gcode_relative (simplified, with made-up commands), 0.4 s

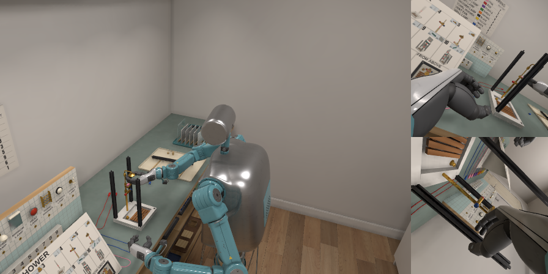R 580 20 198, 100 -5 -4, 5 100 0, 30, tips 14 24 124, 21 70 125, 4 70 125. L 348 303 111, 36 -89 -26, -93 -38 0, 31, tips 15 -23 125, 21 -70 125, 4 -70 125. Base. Camera -190 1142 1125, 28 -85 -46, -94 -34 6

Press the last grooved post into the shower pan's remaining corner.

T1 G91 G1 X-18.6 Y-2.5 Z2.3 A0.0 B0.0 C0.0 S30.2
T2 G91 G1 X0.0 Y0.0 Z0.0 A0.0 B0.0 C0.0 S31.1
